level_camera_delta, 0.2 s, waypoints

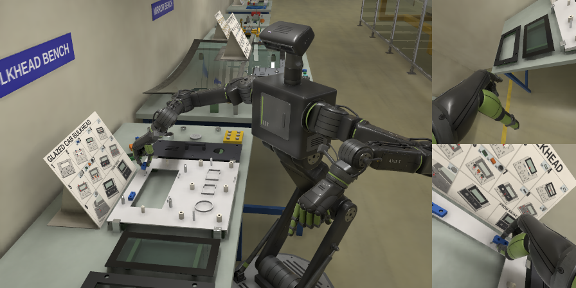R -297 756 1404, 0 100 1, -99 0 14, 4, tips 15 33 124, 16 58 125, 7 46 63, -10 42 56, -22 42 51. L 236 650 851, 0 100 -1, 91 1 40, 71, tips 15 13 123, 16 -104 124, 6 -43 74, -10 -40 66, -21 -39 60. Base. Camera 846, -1 43 90, 100 1 0

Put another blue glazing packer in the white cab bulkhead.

R501519500499500500496t501515494i503485495m500499501r500500500l500500500 L500500501500500500501t500500500i500499500m500500500r500500499l500500500 B500500500
